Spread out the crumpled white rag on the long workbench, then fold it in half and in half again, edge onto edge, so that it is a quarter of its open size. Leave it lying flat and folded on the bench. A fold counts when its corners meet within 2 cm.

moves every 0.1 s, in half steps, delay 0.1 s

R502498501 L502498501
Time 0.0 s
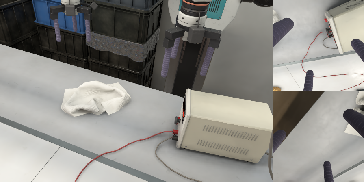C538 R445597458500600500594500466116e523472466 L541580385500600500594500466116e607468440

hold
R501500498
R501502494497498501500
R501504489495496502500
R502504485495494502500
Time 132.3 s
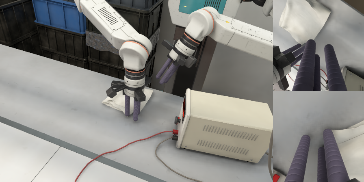C538 R511638391504599487402507518028e451546475 L534614417457590490583544534021e656569402

R496500500500514500500e500506500
R496500500500516500496
R496500500500518500500
R496500500500522500497
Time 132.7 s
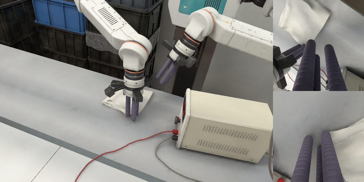C538 R510638390503599486404507528019e451547474 L534615417457590490583544534021e656570401

R496500500500524500500
R498500499500524500497
R497500501500524500500e506506494
R497500501500524500500
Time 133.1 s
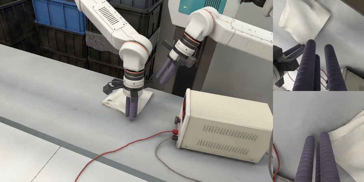C538 R508638390501599486411507545013e452545474 L534614417457590490583544534021e656570401

R497500501498516499500
hold
hold
hold
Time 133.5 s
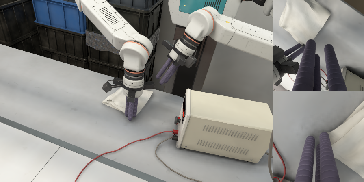C538 R508638390499599486417507555013e452545474 L534614417457590490583544534021e656569402

R503498502498498487500
R503498502495496472500
R502496501494496467500
R502494501493494468505
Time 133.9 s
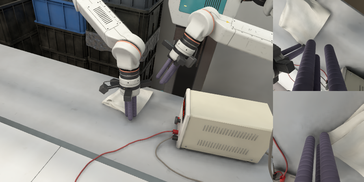C538 R508637390512598484418519554013e449547478 L534614417457590490583544534021e656569402

R505496503495484481500
R507498504498472495508e501520503
R509498505499466502500
R508500507500464504504
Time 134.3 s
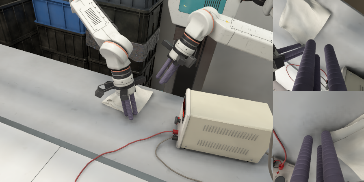C538 R509637390525595484413529540021e446551483 L534614417457590490583544534021e656569402

R506500506501464503500
R506500506498466503500
R504502505495480513500
R502504501492496526500
